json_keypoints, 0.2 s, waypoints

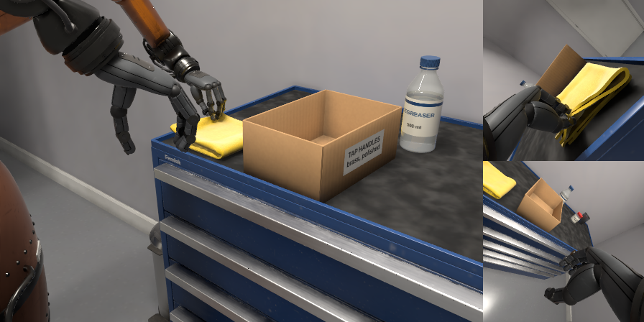R 428 -102 1082, 0 0 -100, 97 26 0, 45, tips 13 10 104, 17 68 105, 4 68 105, -10 69 102. L 493 420 926, 25 -26 -93, -66 66 -36, 1, tips 12 -29 105, 17 -43 106, 3 -43 106, -11 -40 103. Camera 502 -615 1293, 5 90 -43, 100 -6 -2
{"right": {"points": [428.4, -101.3, 1201.6, 396.6, -109.9, 1081.6, 459.8, -93.1, 1081.5], "thumb": [12.7, 10.1, 104.2], "index": [17.4, 68.0, 105.1], "middle": [3.6, 68.3, 105.1], "ring": [-10.4, 68.9, 102.3]}, "left": {"points": [463.0, 451.2, 1038.4, 486.3, 427.4, 922.6, 500.6, 413.3, 930.4], "thumb": [12.4, -29.0, 105.3], "index": [17.0, -43.4, 105.8], "middle": [2.9, -42.6, 106.5], "ring": [-11.0, -39.8, 102.8]}}

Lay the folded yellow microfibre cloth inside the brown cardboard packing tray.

{"right": {"points": [428.3, -101.4, 1201.5, 396.6, -109.9, 1081.6, 459.5, -93.0, 1081.5], "thumb": [12.6, 9.9, 104.4], "index": [17.4, 68.1, 105.1], "middle": [3.8, 68.2, 105.1], "ring": [-10.0, 68.6, 101.9]}, "left": {"points": [463.0, 451.1, 1038.5, 468.7, 444.8, 913.1, 518.2, 395.8, 940.0], "thumb": [12.4, 1.6, 105.4], "index": [17.9, -78.2, 106.9], "middle": [3.4, -79.8, 106.5], "ring": [-12.6, -80.1, 104.0]}}
